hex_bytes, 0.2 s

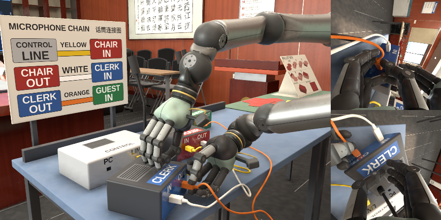R -19 259 621, -38 87 -31, -64 -49 -59, 3, tips 0 -11 144, 23 10 147, 0 10 147, -23 10 147. L 60 299 610, -69 32 -66, -23 -95 -22, 5, tips 0 -5 139, 23 -23 147, 0 -27 151, -23 19 112. Base. Camera 1135, 0 22 97, 100 0 0

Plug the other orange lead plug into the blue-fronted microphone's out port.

8028007FC800800800DB48008008008008008008008008008008008007D9809806800800800FFF8008008008008008008008008008008008007FE801803
